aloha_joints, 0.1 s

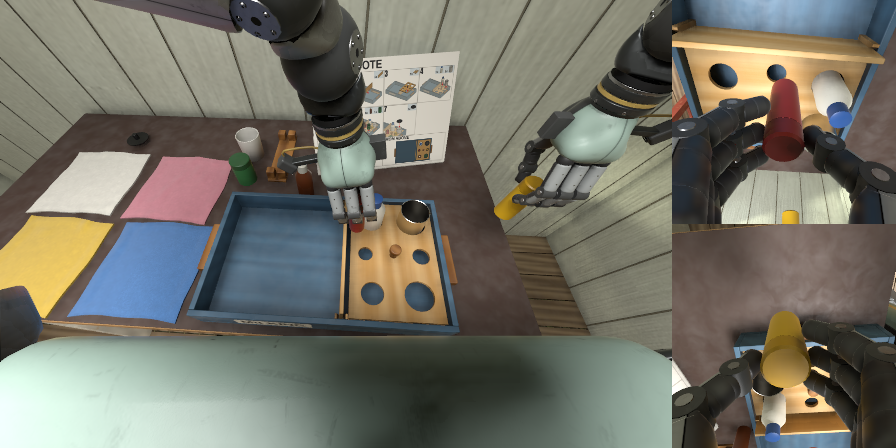R joints 161 57 -139 127 -84 36 -31, 390 -337 1055, 0 0 -100, -100 6 0, 33, tips 0 -25 145, 23 23 146, 0 26 147, -23 22 146. L joints 128 19 -98 122 -60 29 19, 370 -44 1034, -1 -22 -98, 100 -6 0, 27, tips 0 23 145, 23 -19 147, 0 -22 147, -23 -19 147. Torso joints 655. Base. Head 0 58. Camera 121 -6 1367, 53 0 -85, 0 -100 0
[2.229, 0.336, -1.709, 2.131, -1.041, 0.503, 0.333, 0.21, 0.000, 0.023, 0.145, 0.023, -0.019, 0.147, 0.000, -0.022, 0.147, -0.023, -0.019, 0.147, 2.816, 0.989, -2.424, 2.212, -1.462, 0.625, -0.536, 0.26, 0.000, -0.025, 0.145, 0.023, 0.023, 0.146, 0.000, 0.026, 0.147, -0.023, 0.022, 0.146, 0.655, 0.000, 0.000, 0.000, -0.001, 1.014]

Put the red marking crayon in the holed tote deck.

[2.228, 0.342, -1.710, 2.133, -1.040, 0.503, 0.330, 0.09, 0.000, 0.021, 0.145, 0.023, -0.019, 0.147, 0.000, -0.019, 0.146, -0.023, -0.018, 0.147, 2.813, 0.983, -2.421, 2.212, -1.460, 0.627, -0.531, 0.23, 0.000, -0.023, 0.145, 0.023, 0.022, 0.146, 0.000, 0.024, 0.147, -0.023, 0.021, 0.146, 0.655, -0.010, -0.021, 0.001, -0.001, 1.014]
